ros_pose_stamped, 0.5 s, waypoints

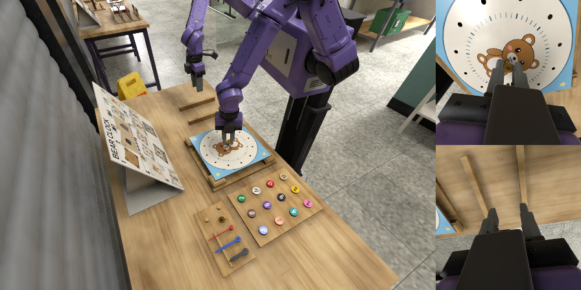R 458 -108 134, 0 1 -100, 17 -99 -1, 40. L 425 209 71, 0 0 -100, 94 -35 0, 18. Base. Camera 637 738 646, -21 -65 -73, -95 32 -2
right_pose: {position: {x: 0.4585, y: -0.1079, z: 0.1338}, orientation: {x: -0.997, y: -0.083, z: 0.000, w: 0.003}}
right_gripper: {position: 0.0400}
left_pose: {position: {x: 0.4252, y: 0.2095, z: 0.0708}, orientation: {x: -0.822, y: -0.570, z: 0.001, w: 0.001}}
left_gripper: {position: 0.0180}
base: {forward: 0.0000, left: 0.0000, turn_left: 0.000}

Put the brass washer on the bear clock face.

right_pose: {position: {x: 0.4585, y: -0.1076, z: 0.1337}, orientation: {x: -0.997, y: -0.083, z: 0.000, w: 0.003}}
left_pose: {position: {x: 0.4232, y: 0.2095, z: 0.0514}, orientation: {x: -0.822, y: -0.570, z: 0.001, w: 0.001}}
left_gripper: {position: 0.0149}
base: {forward: 0.0002, left: 0.0000, turn_left: 0.000}
